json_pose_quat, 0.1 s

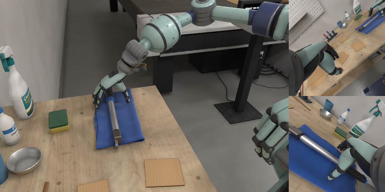R 654 -395 43, 1 0 -100, 100 3 1, 96, tips 15 -12 123, 21 106 124, 4 107 125, -12 107 121. L 400 105 235, -1 0 -100, -98 17 1, 38, tips 15 -20 124, 21 -73 125, 4 -74 125, -13 -74 122. Camera 714 343 555, -20 -81 -55, -97 25 -1
{"right": {"position": [0.654, -0.395, 0.043], "rotation": [0.004, 0.698, 0.716, 0.000], "gripper": 0.096, "thumb": [0.015, -0.012, 0.123], "index": [0.021, 0.106, 0.124], "middle": [0.004, 0.107, 0.125], "ring": [-0.012, 0.107, 0.121]}, "left": {"position": [0.400, 0.105, 0.235], "rotation": [0.001, 0.643, -0.766, -0.003], "gripper": 0.038, "thumb": [0.015, -0.020, 0.124], "index": [0.021, -0.073, 0.125], "middle": [0.004, -0.074, 0.125], "ring": [-0.013, -0.074, 0.122]}}

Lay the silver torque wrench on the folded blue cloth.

{"right": {"position": [0.659, -0.390, 0.081], "rotation": [0.007, 0.698, 0.716, 0.002], "thumb": [0.015, -0.013, 0.123], "index": [0.021, 0.106, 0.123]}, "left": {"position": [0.399, 0.105, 0.235], "middle": [0.004, -0.073, 0.125], "ring": [-0.012, -0.074, 0.121]}}
